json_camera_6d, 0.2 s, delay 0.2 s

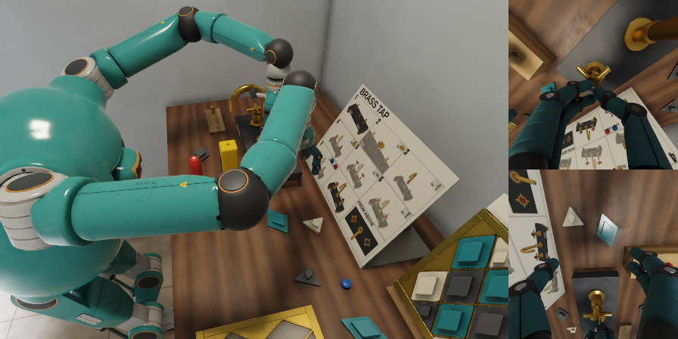R 97 11 814, 2 76 65, -97 16 -16, 104, tips 0 -61 146, 12 60 147, -12 60 147. L 63 -97 936, 1 81 59, 53 -50 68, 0, tips 0 8 145, 12 -9 147, -12 -3 145. Base. Camera 692, -2 -76 -65
{"right": {"position": [0.097, 0.011, 0.814], "rotation": [0.224, 0.632, -0.742, -0.974, 0.159, -0.159], "gripper": 0.104, "thumb": [0.000, -0.061, 0.146], "index": [0.012, 0.060, 0.147], "middle": [-0.012, 0.060, 0.147]}, "left": {"position": [0.063, -0.097, 0.936], "rotation": [-0.845, -0.310, 0.435, 0.534, -0.505, 0.678], "gripper": 0.000, "thumb": [0.000, 0.008, 0.145], "index": [0.012, -0.009, 0.147], "middle": [-0.012, -0.003, 0.145]}, "base": [0.000, 0.000, 0.000]}

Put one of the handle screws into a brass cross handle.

{"right": {"position": [0.097, 0.011, 0.814], "rotation": [0.224, 0.632, -0.742, -0.974, 0.159, -0.159], "gripper": 0.104, "thumb": [0.000, -0.061, 0.146], "index": [0.012, 0.060, 0.146], "middle": [-0.012, 0.060, 0.146]}, "left": {"position": [0.063, -0.095, 0.936], "rotation": [-0.845, -0.310, 0.435, 0.534, -0.505, 0.678], "gripper": 0.000, "thumb": [0.000, 0.002, 0.143], "index": [0.012, 0.001, 0.142], "middle": [-0.012, -0.003, 0.145]}, "base": [0.000, 0.000, 0.001]}
